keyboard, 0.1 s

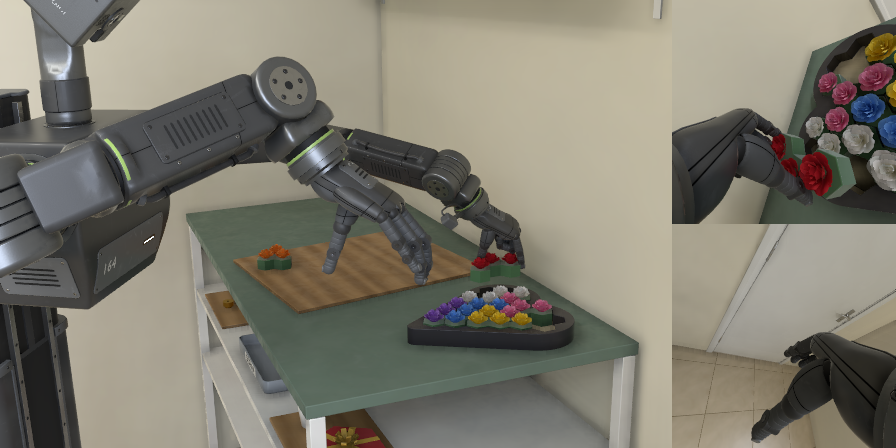R 30 295 838, 0 100 0, 97 0 -24, 81, tips 13 -10 103, 18 89 104, 3 89 105, -11 90 102, -24 88 86. L 281 516 1473, 5 96 29, -99 0 17, 46, tips 13 1 106, 13 -77 107, 6 -38 52, -9 -36 47, -18 -35 42. Base. Camera 603, -1 28 96, 100 4 0

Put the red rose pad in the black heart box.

L> x15
